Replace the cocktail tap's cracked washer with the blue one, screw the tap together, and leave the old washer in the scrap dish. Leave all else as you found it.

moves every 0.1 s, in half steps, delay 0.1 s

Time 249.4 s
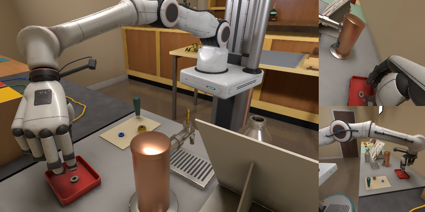C526 R440584346500600500528500404029t521541677i534591678m509592678r486557594l470555583e501505445

Rt500458502i496544502m498471455
Rt500452498i492543497m500480443l500501501
Rt500465495i492530494m501492451
Rt500483496i492514495m501500475l500501501
Rm501499489
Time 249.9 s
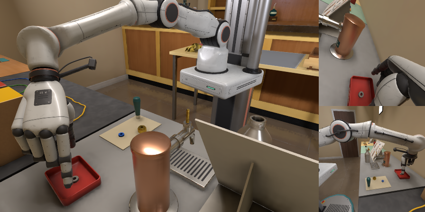C526 R440584346500600500528500404091t521490677i526643678m508563616r486557594l470555584e501505445

hold
R503496505t500502501i499497501
R508492518t500508501i499492500
R515488536t500512501i500489500
R523490556t500513501i500490500
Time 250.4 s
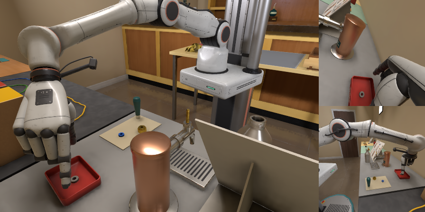C526 R441584347500600500528500404093t521487676i521641679m509562605r486557594l470556584e502502446

R530498570i500490500
R535504577500498498500i500488500
R540510590t500502498i500490500
R544514601t500508499i500490499
R547518608502498498500t500510500i500489495
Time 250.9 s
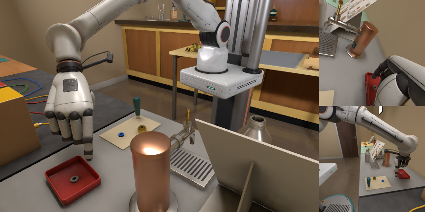C526 R449585366499600499529500404070t521500677i521622678m509562605r486557594l470556584e508479457

R545522608502496498500t500511500i500488491
R541526595t500512500i501488482
R534528579t500510499i502488483
R524522552t500510495i502490489
R514518530t500509488i501491496
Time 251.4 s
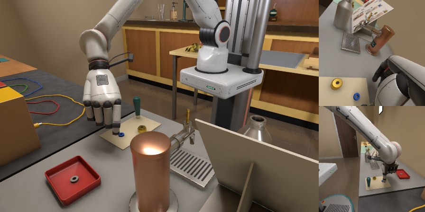C526 R460591392499600499530499405043t521517677i523602660m509562605r486557594l470556584e514465469

R506508511t501511480i500497499
Rt502510483i501497500
Rt502510490i500498500
Rt500501502i500499500
Rt499499503i500497499m500500497r500500497l500500498
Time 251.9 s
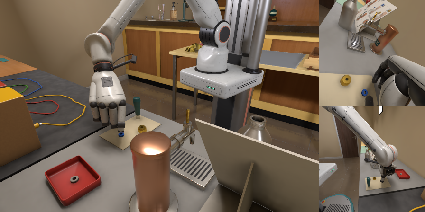C526 R462594396500600500530500405023t524534656i524594657m509562605r486557594l470556584e514465470

R502498502t500497499i500499500m500501500r499500500l500500501
Rt501502496m500500501r500500501l500500501
hold
Rt501506499
R500508502t500503499i500499499r500500499l501500499
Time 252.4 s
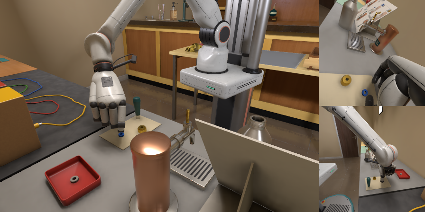C526 R462594396500600500530500405021t524535655i524593657m509562605r486557594l469556585e514465470

R501524504t500505499i500497499m500500496r500500496l501500497
R501536504t499500500i500500499m500501500r500500499l501500500
R501540504t500502500i500498500m500500499r500500499l500500499
R500532502i500502501m500500502r500500502l500500502
R502520502
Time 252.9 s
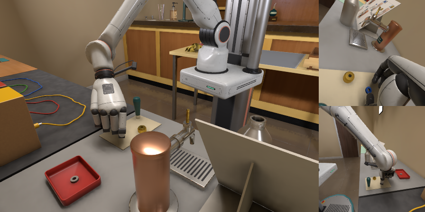C526 R462601397500600500530500405017t524539654i524592656m509562604r486557593l470556584e511468468

R502510502
hold
R502502502
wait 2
Rt500505501i500496501
hold
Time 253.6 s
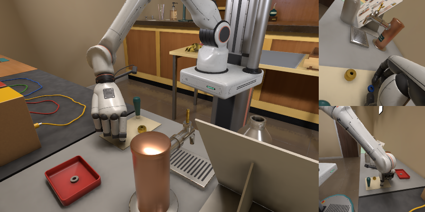C526 R462604397500600500530500405015t524540654i525592656m509562605r486557594l470556585e510469468

Ri500496500
Rt500503500i500495500
Ri500495500
Rt500502499
Rt500503499i500495500
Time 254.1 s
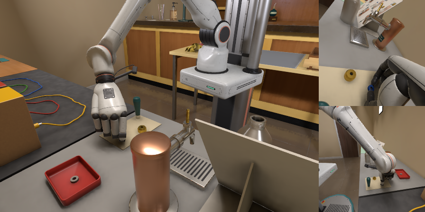C526 R462604396500600500530500405007t524546655i525587656m509562605r486557594l470556585e510469468

Rt500503500
Rt500503500i500495500
Rt500499500i500499500
Rt501501498i501497498m500500497r500500497l500500497
Rm500500495r500500496l501500496
Rt501504499i501496499r500500496
Rm500500495r500500496l501501496
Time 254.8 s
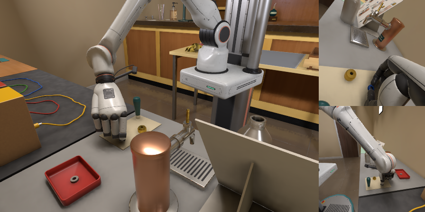C526 R462604396500600500530500405003t524548654i526584656m509562602r486557591l470556582e510469468

Rt500503500i500497500m500500496r500500496
Rm500500496r500500496l501501497
Rm500500496r500501496l500501497
R502496502m500500496r500501496l500501497
R502488502
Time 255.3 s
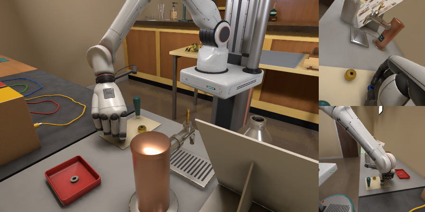C526 R462604397500600500530500405003t524548654i526584656m509562595r486557586l470557577e510469468

R502478502t500504499i500496499m500501498r499502498l500501498
R500468502
R500466502
R502470500
R502480500i501496498m500501499r500501499
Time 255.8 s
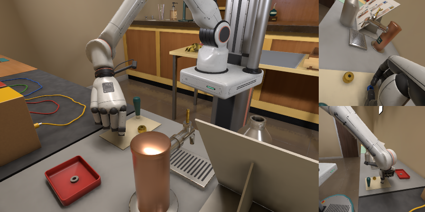C526 R462598397500600500530500405003t524549655i525583657m509563592r486559582l469558574e513466469

hold
hold
R502496500
R511484494
R522468484
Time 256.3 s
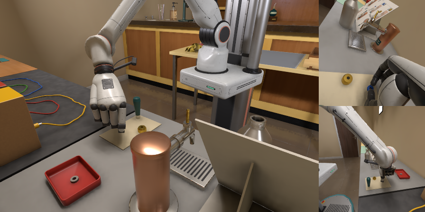C526 R462596397500600500530500405003t524549655i526583657m509564591r486560582l469558574e514465470

R539452469
R556442457
R568432447
R572430442
R576428438
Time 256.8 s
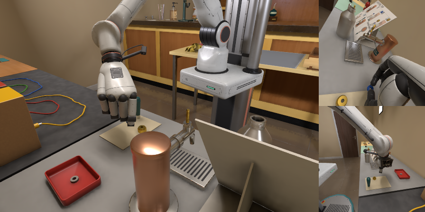C526 R474583387499600500530501405003t524549655i526583657m509564591r486560582l469558574e524458470

R577428436
R576430438
R577432436
R579432437
R578438439
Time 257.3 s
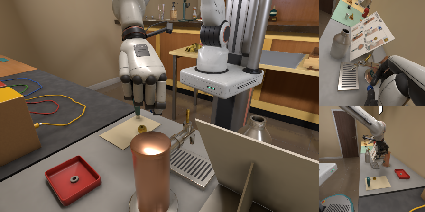C526 R495563369499600501530501405003t524549655i526583657m509564591r486560582l469558574e538452470

R571444443
R561456454
R541472470
R525486481
R510496492
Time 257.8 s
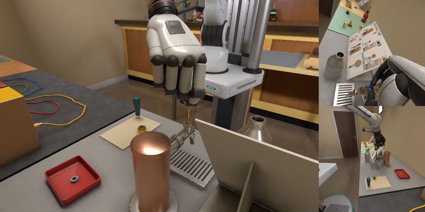C526 R512551354499600501530501405003t524549655i526583657m509564591r486560582l469558574e545451469

hold
hold
hold
R501498504498500500500
R501500504
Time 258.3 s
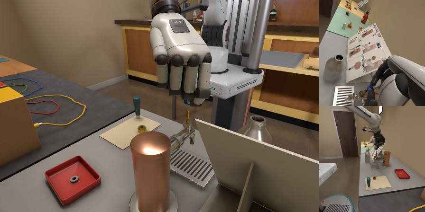C526 R514550353500600500530500405003t524549655i526583657m509564591r486560582l469558574e545451468

R501510504
R501522504
R501522504
R501514504
R499514504
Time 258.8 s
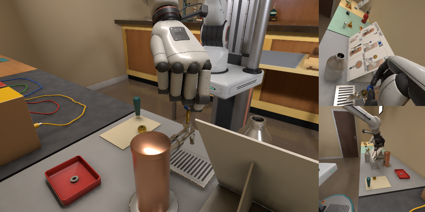C526 R514554353500600500530500405003t524549655i526583657m509564591r486560582l469558574e545451467

R499518504t501504498
R500524502
R502528502
R501530504
R499522504
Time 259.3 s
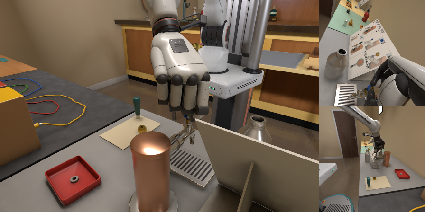C526 R514561353500600500530500405003t524549655i526583657m509564591r486560582l469558574e544452465

R499510504
hold
hold
Rt500502499i500498499
R502500502500498500500t500501500i500500501
Rt500499500i500501500
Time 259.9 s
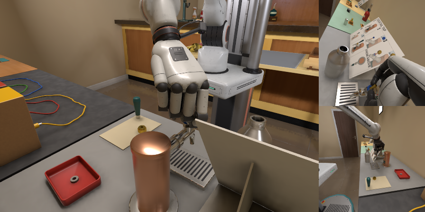C526 R514564353500600500530500405003t524549655i526583657m509564591r486560582l469558574e543453464

R500496502500498500500t500498500i500502500
R499478504t500497500i500503500
R501456504t500496500i499505500m500499502r500499502l500499502
R502434502t500491500i499510500m500499507r500500504l500500504
R502428500m500500508r500499506l500500505
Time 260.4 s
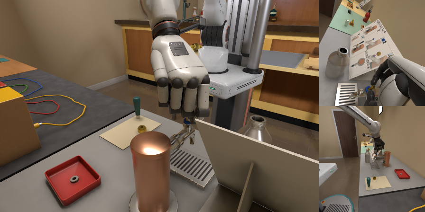C526 R514560353500600500532500405008t524546655i525586657m509563591r486560582l469558574e544452466

R500440502i499506500m500500509r500499505l500500505
R500460502m499499507r500500505l500499503
R500480502m499499505r500500503l500500502
Rm500499503r500500503l500500502
R501498504r500499502l501500502
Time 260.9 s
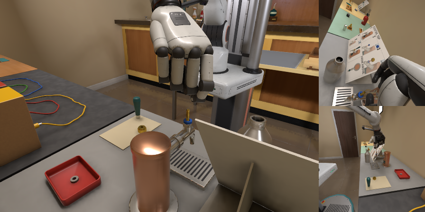C526 R514547353500600500532500405019t524538655i524595657m509562604r486559590l469557581e546450469

Rm500500501r500499502
R499498506t500498500i500502500r500499502l501499501
R493494515500498500500t500497500i500503500r500499502
R484494529500494500500l500499501
R469512549500490500500
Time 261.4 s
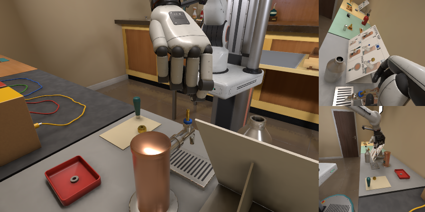C526 R513547354500600500532500405021t524536655i524597657m509562605r486557593l469557583e546450470

R456536564500486500500l501499501
R449556575500480500500l501499501
R451564580500476498500
R449570579502476498500
R447572577502476500500
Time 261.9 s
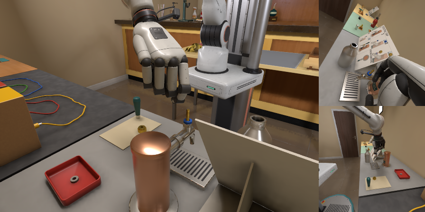C526 R502557371500600499547499412024t524535655i524598657m509562605r486557594l470556585e540450472

R449574577502476500500
R449574575502476498500
R450576573502476500500
R453574568502478500500
R463568560504482501500
